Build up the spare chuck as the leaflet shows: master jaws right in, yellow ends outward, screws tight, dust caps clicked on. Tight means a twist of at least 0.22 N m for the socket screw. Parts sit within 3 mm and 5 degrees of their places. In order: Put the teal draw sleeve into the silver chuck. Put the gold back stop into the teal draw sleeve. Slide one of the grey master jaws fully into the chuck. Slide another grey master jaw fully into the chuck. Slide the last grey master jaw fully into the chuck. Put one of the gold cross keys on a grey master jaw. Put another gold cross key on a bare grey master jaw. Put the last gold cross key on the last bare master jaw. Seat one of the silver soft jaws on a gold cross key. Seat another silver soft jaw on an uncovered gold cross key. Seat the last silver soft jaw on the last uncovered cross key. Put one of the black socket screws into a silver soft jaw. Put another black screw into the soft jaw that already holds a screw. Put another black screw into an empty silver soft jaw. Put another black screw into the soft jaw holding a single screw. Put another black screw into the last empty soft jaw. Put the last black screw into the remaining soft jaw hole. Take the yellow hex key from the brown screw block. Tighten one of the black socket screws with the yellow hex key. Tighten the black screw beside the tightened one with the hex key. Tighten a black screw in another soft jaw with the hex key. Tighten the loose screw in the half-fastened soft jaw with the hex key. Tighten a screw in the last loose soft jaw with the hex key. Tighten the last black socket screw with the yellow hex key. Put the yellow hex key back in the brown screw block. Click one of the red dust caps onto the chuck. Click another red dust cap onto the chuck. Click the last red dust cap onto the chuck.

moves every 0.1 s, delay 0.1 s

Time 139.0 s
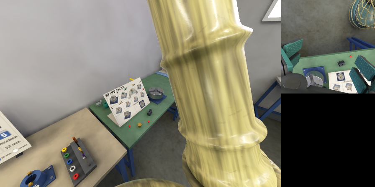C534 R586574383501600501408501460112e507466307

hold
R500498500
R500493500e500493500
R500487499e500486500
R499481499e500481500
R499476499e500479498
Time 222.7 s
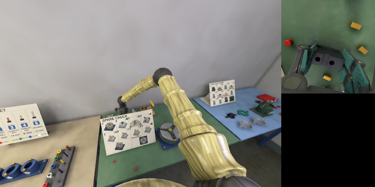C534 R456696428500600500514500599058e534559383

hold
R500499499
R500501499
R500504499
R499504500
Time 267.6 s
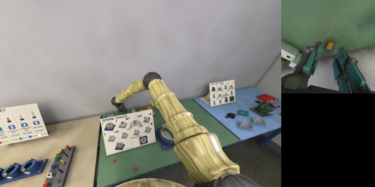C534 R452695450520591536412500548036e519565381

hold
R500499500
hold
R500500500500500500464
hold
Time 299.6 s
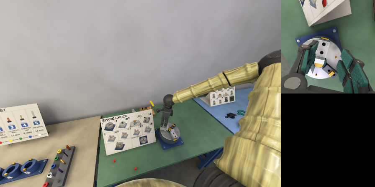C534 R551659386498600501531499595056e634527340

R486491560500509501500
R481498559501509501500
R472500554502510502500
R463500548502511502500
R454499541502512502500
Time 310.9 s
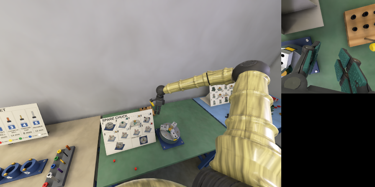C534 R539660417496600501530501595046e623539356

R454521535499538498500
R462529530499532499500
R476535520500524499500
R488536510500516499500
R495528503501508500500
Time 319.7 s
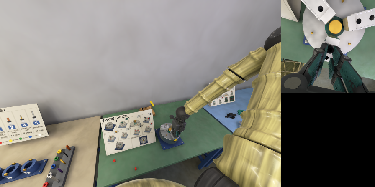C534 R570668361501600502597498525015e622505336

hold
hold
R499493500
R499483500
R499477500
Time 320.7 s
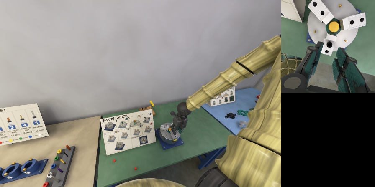C534 R570658361501600502597498525034e621497328

hold
hold
hold
R499500500
hold
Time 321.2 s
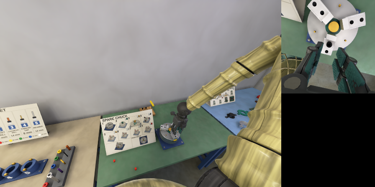C534 R570658361501600502597498525034e621497328

hold
hold
Re507504498
Re519512494
Re528519491
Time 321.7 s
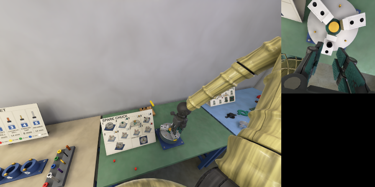C534 R570658361501600502597498525034e622497328

Re530522490
Re530524490
Re529525490
Re527525490
Re525526490
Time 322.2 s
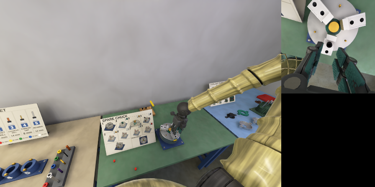C534 R570659361501600502597498525034e637509322

Re523525490
Re514517494
hold
R498499500500500499500
hold
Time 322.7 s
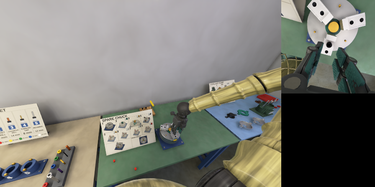C534 R570658361501600502597498525034e647519318

hold
R500500499
R499499502
R495498511e489492509
R490497522500501500500e480489518
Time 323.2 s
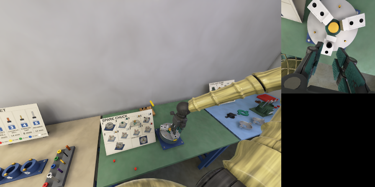C534 R570658361502600502597498525034e646519319

R484496535500502500500e481498524
R479494546500502500500
R477493553500503500500
R474493557500503501500
R471493558500503501500
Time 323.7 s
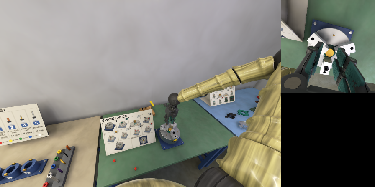C534 R559656384502600501598498521034e635518333

R469493557500504501500
R468493556501504501500
R467493555501504501500
R465494553501504501500
R461496551501505501500
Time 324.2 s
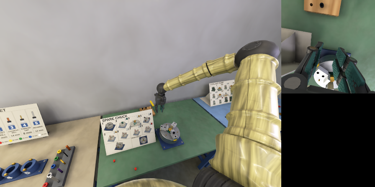C534 R543652415501600500599499514034e617521351

R456498547500505501500
R453502543500504500500
R453512539501503500500
R457526534501503501500
R468541525501504501500
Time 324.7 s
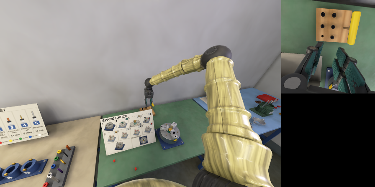C534 R519655438501600499600499507034e591527368

R479550517
R489548509502502501500
R496540503e484521510
R499529500501501500500
R500518499
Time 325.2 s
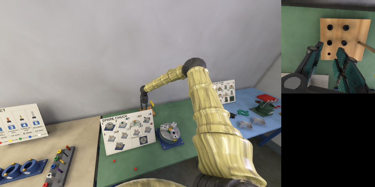C534 R510677445500600499600500503034e575543378

R501508500
R501502500
hold
hold
R499509499
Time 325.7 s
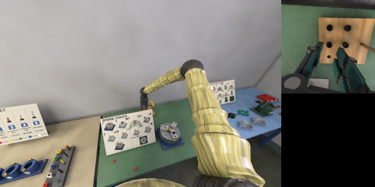C534 R510682445500600500600500502034e573546379

R499518499
R500521500
R500518500501500501500
R499510500
hold
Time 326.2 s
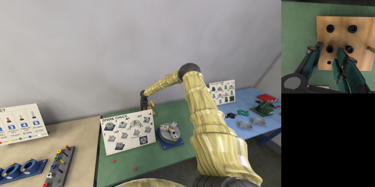C534 R510691445500600500600500502034e571551380

hold
hold
R500500499500500499466
hold
R500499500500500500500
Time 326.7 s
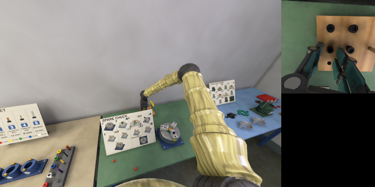C534 R510691445500600500600500502028e571552381

hold
hold
R499499499
R499497499
R499489499
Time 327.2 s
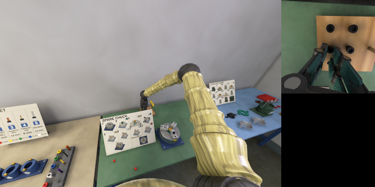C534 R510691445500600500600500502015e571552381

R500479500
R500465500
R501452498500499500500
R504443495500498500500
R509439492499498500500e521463483
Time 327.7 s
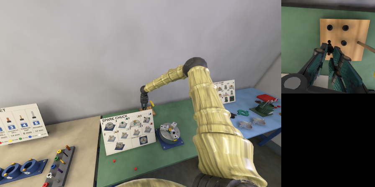C534 R510677445500600501600500503015e575543377

R518442486499498499500e528463479
R526449480499497499500e537467475
R537463472499497500500e545474472
R545477465499497500500e550481470
R547490460499496499500
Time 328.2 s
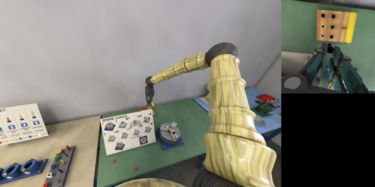C534 R525648434499600501600500508015e594524365

R546497456499496499500
R542500452499496499500
R538500449499496499500
R535500446499497499500
R532500444499497499500
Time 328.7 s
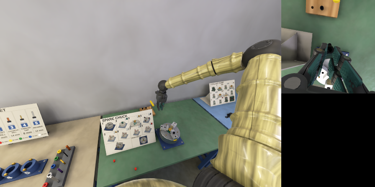C534 R548646409500600501599500515015e621520347

R527500444499496499500
R523500444499496499500e526490465
R523501443499497499500e511474467
R523501442499497499500e509473465
R520504444e510480468
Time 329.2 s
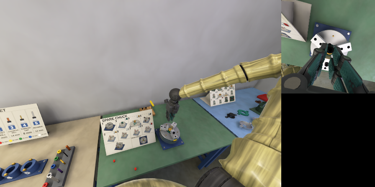C534 R562647379500600502598500521015e638516327

R518507449499498499500e492470479
R517512457e471458493
R513518465499499499500e460461507
R509521474e459473518
R504519486e462484524
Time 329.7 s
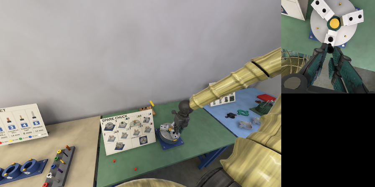C534 R571654356501600501597499524015e631499319

R502515495e471493522
R501509500e485498512
R500502500e496499503
hold
R499498499500499500500
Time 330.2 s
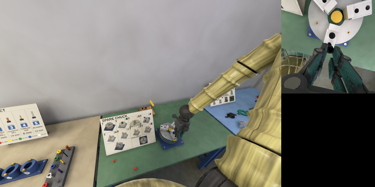C534 R572659354501600501597499524015e618494327

hold
R500500501500500500500
R500500500
hold
R499501499e495498503
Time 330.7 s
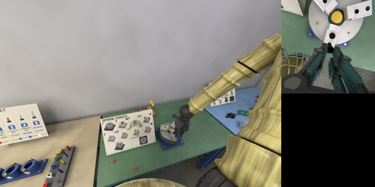C534 R572659354501600501597499525015e618494327

R500503499e488496506
R500503499e485495508
R500503499e485495508
R500504499e490499507
R500505499e497503505
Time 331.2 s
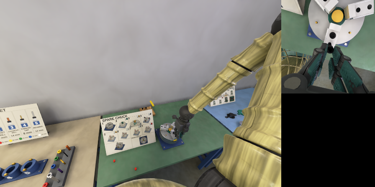C534 R572661354501600501597499525015e613493331

R500506500e500505505
R500506500e501505505
R499505500e502505504
R499504500501500500500e503505504
R500505499
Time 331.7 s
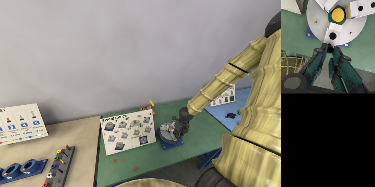C534 R572664354501600501597499525015e612495333

R500505499
R500506500
R500505500
R499505499
R499505499
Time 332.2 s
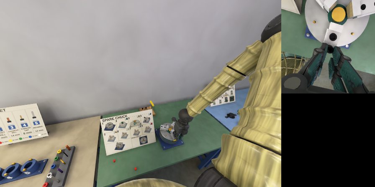C534 R572667354501600501597499525015e614498335

R500505500
R500503500
R500500500
hold
hold
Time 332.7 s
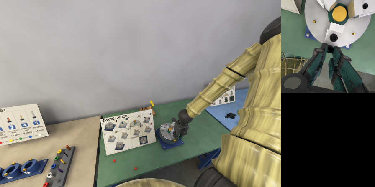C534 R572668354501600501597499525015e615500337

hold
hold
hold
R500500500500500500519
hold
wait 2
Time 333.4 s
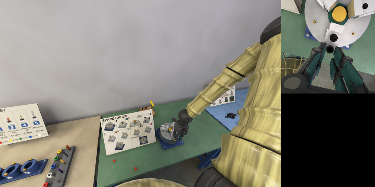C534 R572668354501600501597499525021e615500336

R500496500
R500486500
R499478499
R498476499
R499481499
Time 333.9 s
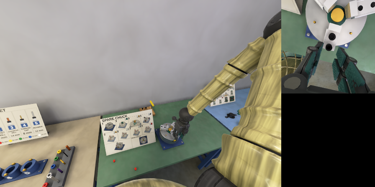C534 R572663354501600501597499525034e612494333

R500490500
hold
hold
hold
Re505502499
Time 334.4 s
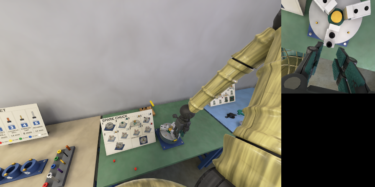C534 R572658354501600501597499525034e610489329

Re520509494
Re533516489
Re537520487
Re537521487
Re536523487
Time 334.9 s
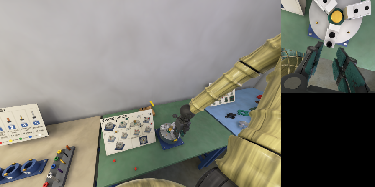C534 R572658354501600501597499525034e621495325

Re534524487
Re532525487
Re526522489
Re516515494
hold
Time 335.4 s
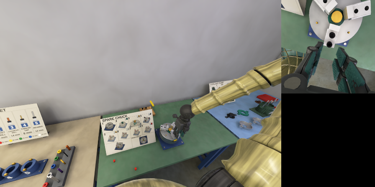C534 R572658354500600501597499525034e639508318

hold
hold
hold
R499499501
R496498509500498500500e489494508
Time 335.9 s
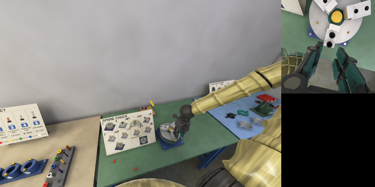C534 R572659354501600501597499525034e641509318

R491497520500496500500e475486518
R485496535500492500500e462482528
R480495547500488500500e469493529
R476494555500484500500e484510527
R475494558500481501500e493520526
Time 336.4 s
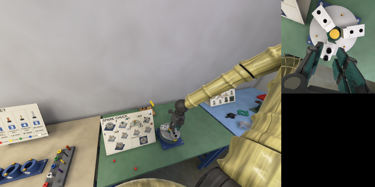C534 R567657368501600501593498536034e629504328

R475494560500479501500e493522527
R473493560501477501500e489522528
R470493560501475501500e485521529
R470494559501474501500e480521530
R470495558501474501500e476520530
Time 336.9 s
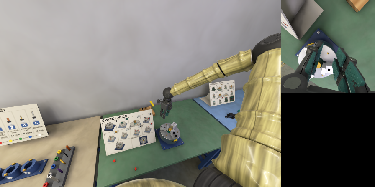C534 R552654400500600500571500570034e621515344

R469495558501474501500e473520530
R466496557501473501500e468519531
R464497555501473501500
R461498553501474500500
R460502552501475500500
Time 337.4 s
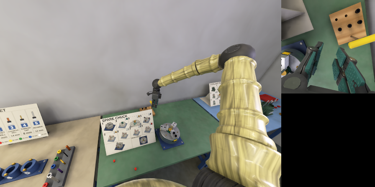C534 R534651431500600499529501596034e605526361

R460511550501476501500
R462523546502478501500
R469537537502480500500
R477547527502483500500e465539520
R487549516502487500500e475535514
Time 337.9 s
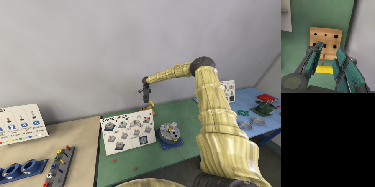C534 R515658454500600499491501600034e582544376

R494543508502490500500e485529509
R499532502501494501500e493520505
R500522500e496513503
R501511500e499506501
Re500501500
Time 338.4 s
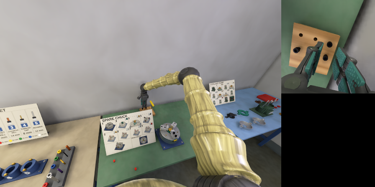C534 R510681460500600499472501596034e573558382

hold
hold
hold
hold
R499509499
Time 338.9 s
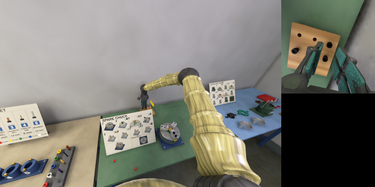C534 R510682461499600500472500596034e573558382

R499518499501500499500
R500522499
R500518500
R500511499
hold
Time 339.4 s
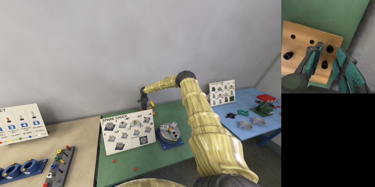C534 R510691460500600500472500596034e570563383

hold
hold
R500499500500500500466
hold
hold
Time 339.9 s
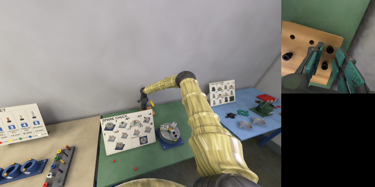C534 R510691460500600500472500596031e570564383

hold
hold
hold
R499497499
R499488499
R500477500
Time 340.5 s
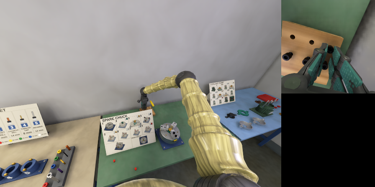C534 R510691460500600500472500596014e570564383

R501461499500499500500
R502448495500497500500
R509440489499495500500
R517440481499494500500e532459483
R526448471499493500500
